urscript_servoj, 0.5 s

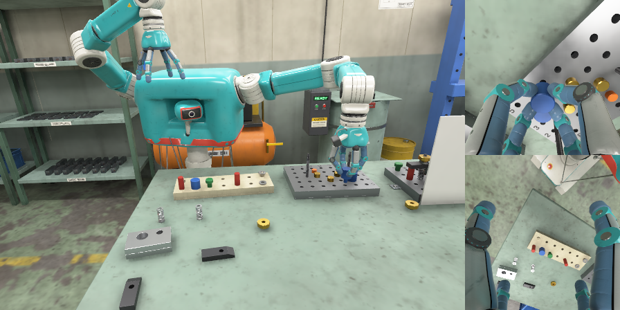R joints 121 21 -53 73 113 -115 -1, 352 39 322, 0 0 -100, 0 100 0, 126, tips 0 -73 123, 72 0 123, 0 72 123, -72 0 123. L joints 66 97 -66 84 -77 86 -74, 422 590 72, 0 0 -100, 23 -97 0, 21, tips 0 17 123, 17 0 123, 0 -17 123, -17 0 123. Torso joints 360. Base. Camera 1156 452 395, -91 -22 -36, -22 97 -4
servoj([2.1088, 0.3598, -0.9232, 1.2784, 1.9657, -2.0006, -0.0161]) # right
rq_move(0) # right
set_thumb([0.000, -0.073, 0.123]) # right
set_index([0.072, 0.000, 0.123]) # right
set_middle([0.000, 0.072, 0.123]) # right
set_ring([-0.072, 0.000, 0.123]) # right
servoj([1.1550, 1.6989, -1.1570, 1.4615, -1.3422, 1.4935, -1.2954]) # left
rq_move(213) # left
set_thumb([0.000, 0.017, 0.123]) # left
set_index([0.017, 0.000, 0.123]) # left
set_middle([0.000, -0.017, 0.123]) # left
set_ring([-0.017, 0.000, 0.123]) # left
set_torso([0.360])
set_base([0.000, 0.000, 0.0000])

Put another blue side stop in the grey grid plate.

servoj([1.1403, 1.6968, -1.1618, 1.4655, -1.3433, 1.4734, -1.2952]) # left
rq_move(243) # left
set_thumb([0.000, 0.001, 0.114]) # left
set_index([-0.005, 0.002, 0.111]) # left
set_middle([0.001, 0.005, 0.110]) # left
set_ring([0.004, 0.002, 0.111]) # left
